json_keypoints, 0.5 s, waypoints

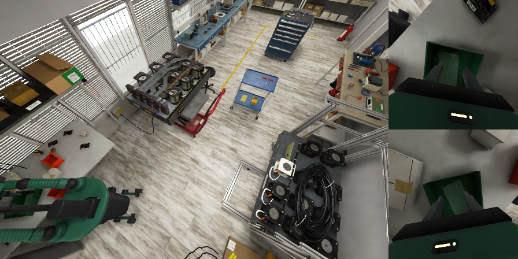R 613 -71 1004, 0 0 -100, -98 -18 0, 58. L 586 76 1004, 0 0 -100, 98 18 0, 58. Base. Camera -1207 -119 2426, 4 -48 -88, -100 -5 -2
{"right": {"points": [613.2, -71.1, 1124.0, 651.6, -64.0, 1004.1, 574.9, -78.2, 1004.0]}, "left": {"points": [586.0, 75.9, 1124.2, 623.9, 82.9, 1004.2, 547.5, 69.2, 1004.3]}, "base": [0.0, 0.0, 0.000]}

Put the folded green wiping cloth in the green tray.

{"right": {"points": [599.2, -73.2, 1139.9, 656.6, -62.6, 1019.9, 541.9, -83.8, 1019.9]}, "left": {"points": [572.8, 73.0, 1140.3, 629.1, 83.6, 1020.1, 515.6, 63.2, 1020.5]}, "base": [0.1, 0.0, 0.000]}
